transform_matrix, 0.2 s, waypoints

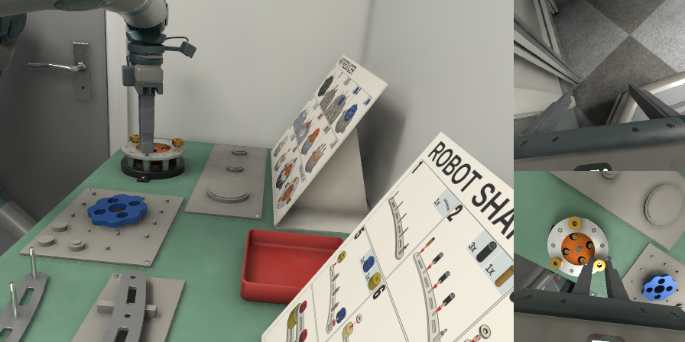R 479 45 922, 0 0 -100, 37 -93 0, 25. L 287 192 298, 44 -10 -89, -20 -98 1, 128. Camera 728 -851 1218, -2 94 -35, 100 5 8
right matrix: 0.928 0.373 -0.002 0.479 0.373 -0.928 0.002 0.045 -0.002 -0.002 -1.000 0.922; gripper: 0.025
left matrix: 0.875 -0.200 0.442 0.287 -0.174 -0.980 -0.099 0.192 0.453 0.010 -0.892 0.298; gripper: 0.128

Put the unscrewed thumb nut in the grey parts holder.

right matrix: 0.923 0.386 -0.003 0.479 0.386 -0.923 0.001 0.045 -0.002 -0.002 -1.000 0.923; gripper: 0.000
left matrix: 0.874 -0.200 0.443 0.287 -0.174 -0.980 -0.099 0.191 0.453 0.009 -0.891 0.298
